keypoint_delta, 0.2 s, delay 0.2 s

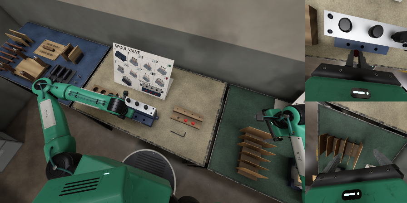R 475 709 151, 0 100 0, -8 0 100, 110. L -202 826 275, 7 99 14, 91 -1 -40, 15. Base. Camera 942, -6 92 39, 100 7 0

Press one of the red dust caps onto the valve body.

R500500500500500496499500505 L476524525485499506511499494 B500500500
